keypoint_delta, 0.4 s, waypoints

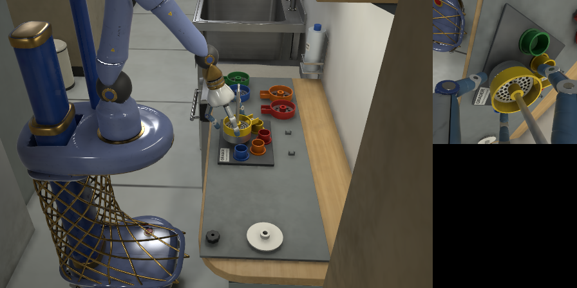R 48 797 1176, 30 95 -5, 94 -30 -16, 106, tips 0 -43 146, 61 34 146, -62 34 147. Base. Camera 1742, 0 60 80, 100 0 0

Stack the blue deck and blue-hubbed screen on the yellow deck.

R500495500502498501493504500t500502501i498500500m503500500 B500500500
